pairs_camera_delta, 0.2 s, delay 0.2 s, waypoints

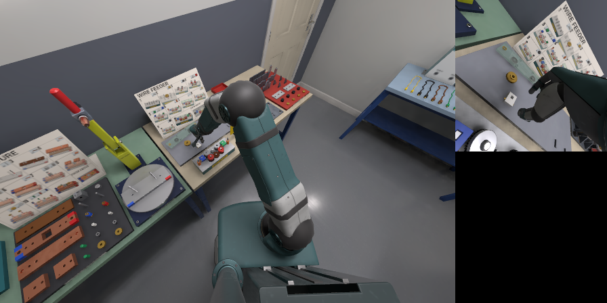R -166 -76 884, 9 45 89, -69 -62 38, 26, tips 15 19 124, 15 75 125, 6 44 74. Base. Head -2 57. Camera 804, 0 -54 -84

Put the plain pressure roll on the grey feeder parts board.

position x=+19 y=-2 z=-10 rotation rx=-2.7 ry=-0.6 rz=+16.0 grip=-1 thumb thumb_x=+0 thumb_y=-1 thumb_z=+0 index index_x=+0 index_y=+0 index_z=+0 middle middle_x=+0 middle_y=+0 middle_z=-1 | base forward=+0 left=+0 turn_left=+0.0
